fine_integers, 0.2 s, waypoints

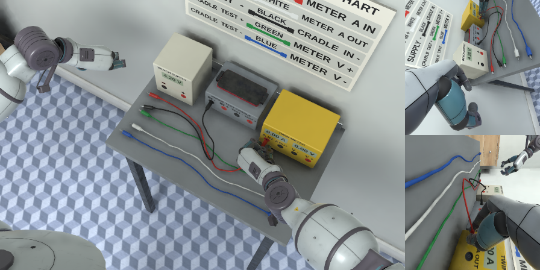R 708 -119 43, 82 3 -57, -1 100 5, 0, tips 22 46 153, 25 71 154, 9 55 80. L 678 395 141, 43 24 -87, -49 87 0, 19, tips 24 -30 133, 26 -85 135, 9 -54 93. Base. Camera 156 -221 1290, 36 20 -91, 49 -87 0
70823,-11912,4287,166,21718,572,0,2217,4570,15289,2450,7094,15417,857,5513,7961,67781,39524,14059,-6685,25482,1789,1914,2404,-3026,13328,2558,-8515,13470,882,-5444,9301,0,0,0

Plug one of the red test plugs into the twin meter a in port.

71317,-11922,4342,167,21688,572,0,2338,6189,14771,2708,5615,14903,855,5512,7945,67827,39532,13998,-6686,25489,1790,1934,2395,-3018,13328,2561,-8522,13465,883,-5446,9315,14,3,2
